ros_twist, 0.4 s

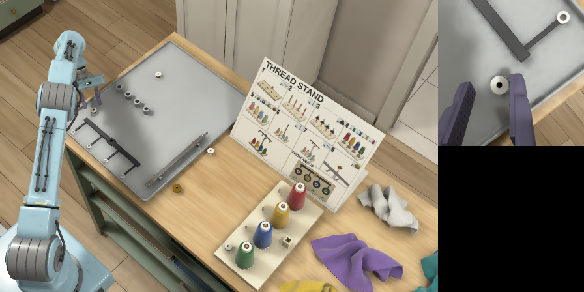R 512 364 50, -31 -54 -79, -86 50 0, 36. Base. Camera -21 -639 1464, 42 34 -84, 66 -75 2

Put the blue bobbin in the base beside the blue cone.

twist: {linear: {x: 0.012, y: -0.010, z: -0.070}, angular: {x: 0.00, y: 0.00, z: 0.00}}
gripper: {position: 0.036}
cmd_vel: {linear: {x: 0.000, y: 0.000}, angular: {z: 0.000}}
